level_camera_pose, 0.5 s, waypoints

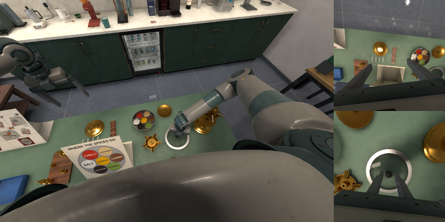R 83 812 256, 0 100 0, 98 0 -21, 44. L -494 477 347, 0 100 0, 89 0 46, 128. Base. Head -12 60. Camera 864, 0 87 50, 100 0 0
R521703314500600500598500479044 L376619337500600500589500546128 B500500500 E500500

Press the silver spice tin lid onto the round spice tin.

R521709314500600500598500479044 B499500500
